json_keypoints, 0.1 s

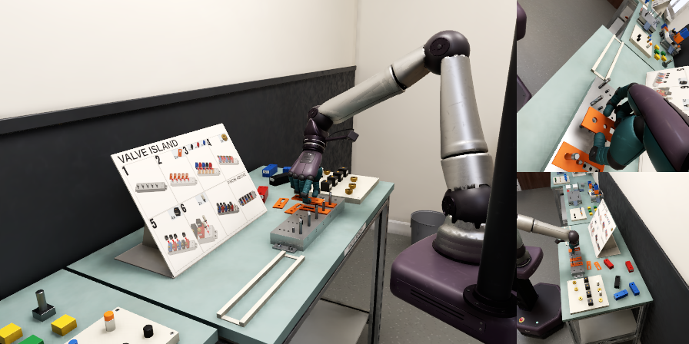R 421 128 78, -2 -1 -100, -40 92 0, 17, tips 17 24 107, 18 67 108, 7 45 62, -10 42 56, -22 42 51. Base. Camera -300 829 472, 77 -57 -29, -60 -80 -3
{"arm": {"points": [423.0, 129.6, 197.6, 428.0, 111.3, 77.7, 413.3, 144.8, 77.5], "thumb": [16.9, 24.5, 107.2], "index": [17.7, 66.8, 107.5], "middle": [6.6, 45.3, 62.4], "ring": [-9.9, 42.2, 56.2], "little": [-21.8, 41.9, 51.1]}, "base": [0.0, 0.0, 0.000]}

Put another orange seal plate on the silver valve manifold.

{"arm": {"points": [422.8, 130.9, 194.9, 424.9, 119.1, 75.1, 416.6, 138.8, 74.9], "thumb": [16.9, 32.4, 103.8], "index": [18.4, 57.5, 103.4], "middle": [6.6, 44.5, 62.8], "ring": [-10.4, 41.8, 56.7], "little": [-21.4, 41.7, 51.4]}, "base": [-0.1, -0.1, 0.000]}
